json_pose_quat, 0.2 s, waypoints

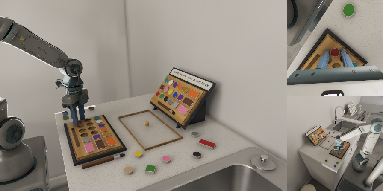R 327 42 33, -1 0 -100, 71 71 0, 35. Base. Camera 248 -816 447, 38 85 -36, 91 -42 -4
{"arm": {"position": [0.327, 0.042, 0.033], "rotation": [0.003, -0.382, -0.924, 0.001], "gripper": 0.035}, "base": [0.000, 0.000, 0.000]}

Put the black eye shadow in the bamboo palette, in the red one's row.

{"arm": {"position": [0.335, 0.031, 0.047]}}
